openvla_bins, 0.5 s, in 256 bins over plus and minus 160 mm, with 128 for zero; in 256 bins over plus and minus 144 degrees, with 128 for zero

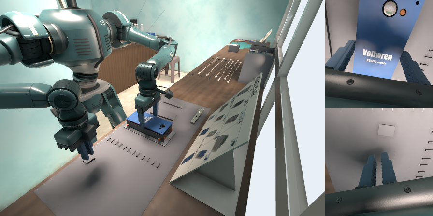R -235 143 487, -1 84 55, 29 -52 80, 11. L -56 46 659, -1 84 55, -52 46 -72, 83. Base. Camera 462, 2 -84 -54

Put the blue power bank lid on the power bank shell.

128 128 128 128 128 128 26 128 133 131 128 128 128 182 128 128 128
